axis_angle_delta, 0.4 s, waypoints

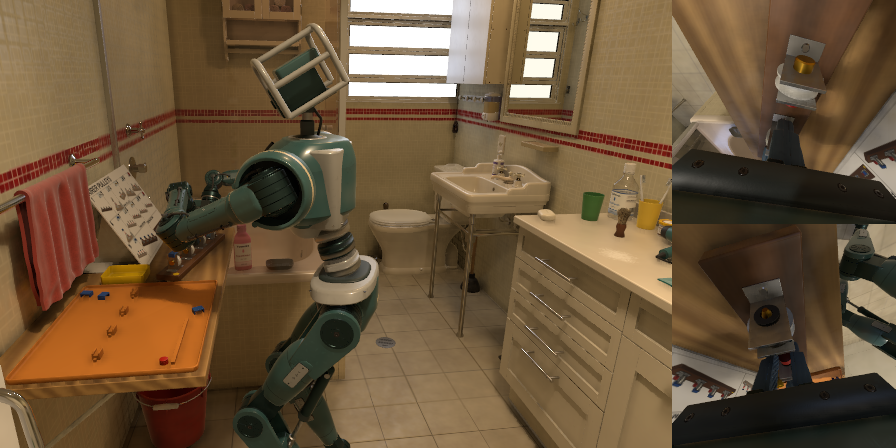R 476 -254 51, -5 57 -82, -100 -8 0, 17. L 470 -177 53, 3 -40 -92, 100 8 0, 0. Base. Camera -289 1195 590, 19 -94 -30, -98 -20 2

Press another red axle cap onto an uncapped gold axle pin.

right position: -0.1 0.0 -0.1; rotation: -0.17 -0.52 0.84 0.9; gripper: 0.9
left position: 0.0 0.0 -0.1; rotation: -0.11 -0.99 0.08 0.1
base: 0.0 0.0 0.1
